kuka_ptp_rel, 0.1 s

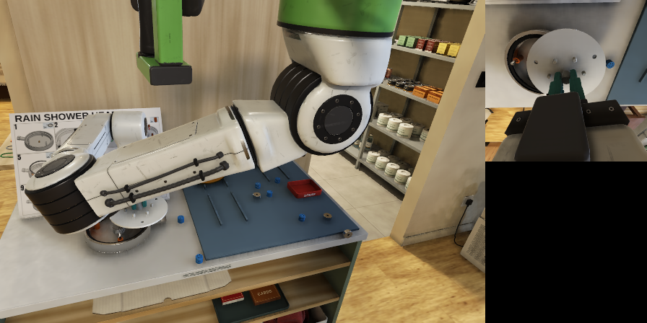R joints -77 68 94 92 -67 -87 -20, 748 206 937, 0 0 -100, 7 -100 0, 17. Torso joints 533. Base. Camera -5 287 1463, 78 -41 -47, -43 -90 7

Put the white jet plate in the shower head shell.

PTP_REL {A1 -0.38, A2 0.10, A3 -0.13, A4 -0.64, A5 -0.14, A6 0.14, A7 1.02}
GRIP(9.2)
